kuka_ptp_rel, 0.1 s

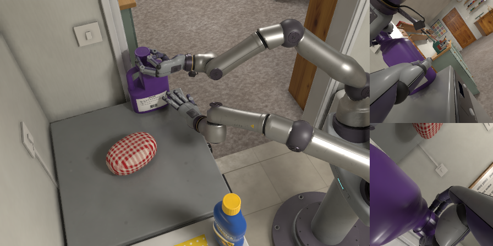R joints -3 46 74 -1 -38 -115, 821 -330 1117, 78 -60 19, 61 80 1, 51, tips 15 16 137, 25 83 138, 6 83 138, -11 28 72. L joints -28 78 38 45 23 -71, 690 -238 857, 27 -41 -87, -47 73 -49, 34, tips 61 -114 82, 33 -159 105, 6 -170 111, -22 -160 106. Camera 703 725 2013, -1 -63 -78, -100 7 -5

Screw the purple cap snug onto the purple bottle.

R: PTP_REL {A1 -1.21, A2 1.22, A3 -2.96, A4 7.21, A5 -0.40, A6 -6.79}
R: GRIP(35.8)
